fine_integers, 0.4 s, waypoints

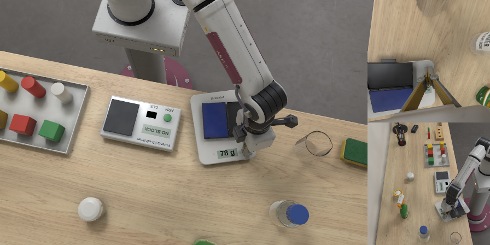R 459 472 35, 17 10 -98, 85 49 20, 0. Camera 658 323 903, -27 -5 -96, -21 98 0
45876,47157,3479,15161,26234,2654,0

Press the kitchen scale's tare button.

45799,47038,4326,15164,26238,2653,133
